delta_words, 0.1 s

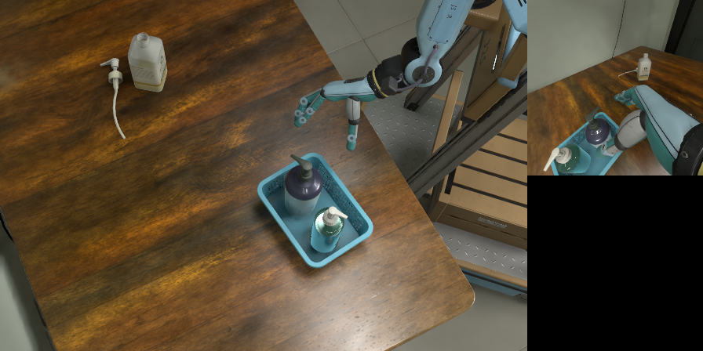R 158 1352 692, -31 76 -58, -88 0 48, 96, tips 15 -11 123, 21 101 126, 4 106 125, -13 106 122, -28 104 102. Camera 1591, 2 91 40, 100 -3 0

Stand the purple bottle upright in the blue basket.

done
